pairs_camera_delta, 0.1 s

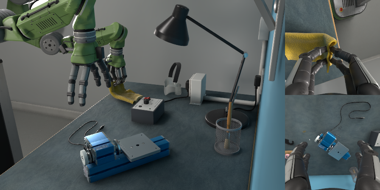R -152 -11 864, 3 92 38, 39 -36 85, 126, tips 18 -74 147, 18 74 147, -18 74 147, -18 -74 147. L -137 -65 1460, -9 88 47, -78 -35 52, 0, tips 18 -1 144, 18 -17 145, -18 -16 145, -18 1 145. Camera 555, -4 -92 -38

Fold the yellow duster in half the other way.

R: position x=+0 y=+0 z=+0 | L: position x=+14 y=-5 z=-15 thumb thumb_x=+0 thumb_y=-24 thumb_z=-18 index index_x=+0 index_y=+39 index_z=-23 middle middle_x=+0 middle_y=+39 middle_z=-24 ring ring_x=+0 ring_y=-36 ring_z=-29
